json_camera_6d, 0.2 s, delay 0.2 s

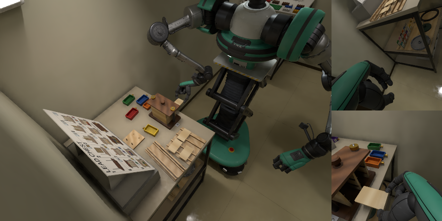R 91 -68 1090, -25 90 35, -75 -41 52, 25, tips 14 19 124, 15 74 125, 7 45 63, -10 43 56, -22 42 51. L 536 253 850, 10 63 77, 98 -20 4, 13, tips 15 -33 124, 24 -61 125, 7 -61 125, -10 -40 66, -21 -39 60. Base. Camera 1672, -9 -62 -78
{"right": {"position": [0.091, -0.068, 1.090], "rotation": [-0.612, 0.131, -0.780, -0.750, -0.409, 0.520], "gripper": 0.025, "thumb": [0.014, 0.019, 0.124], "index": [0.015, 0.074, 0.125], "middle": [0.007, 0.045, 0.063], "ring": [-0.010, 0.043, 0.056], "little": [-0.022, 0.042, 0.051]}, "left": {"position": [0.536, 0.253, 0.850], "rotation": [-0.181, -0.754, 0.632, 0.979, -0.201, 0.040], "gripper": 0.013, "thumb": [0.015, -0.033, 0.124], "index": [0.024, -0.061, 0.125], "middle": [0.007, -0.061, 0.125], "ring": [-0.010, -0.040, 0.066], "little": [-0.021, -0.039, 0.060]}, "base": [0.000, 0.000, 0.000]}

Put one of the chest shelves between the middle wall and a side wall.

{"right": {"position": [0.086, -0.066, 1.083], "rotation": [-0.679, 0.095, -0.728, -0.717, -0.298, 0.630], "gripper": 0.010, "thumb": [0.015, 0.031, 0.122], "index": [0.016, 0.063, 0.123], "middle": [0.007, 0.045, 0.063], "ring": [-0.011, 0.043, 0.056], "little": [-0.021, 0.041, 0.051]}, "left": {"position": [0.536, 0.253, 0.850], "rotation": [-0.181, -0.754, 0.632, 0.979, -0.201, 0.040], "gripper": 0.013, "thumb": [0.015, -0.033, 0.124], "index": [0.024, -0.061, 0.125], "middle": [0.007, -0.061, 0.125], "ring": [-0.010, -0.040, 0.066], "little": [-0.021, -0.039, 0.060]}, "base": [0.000, 0.000, 0.000]}
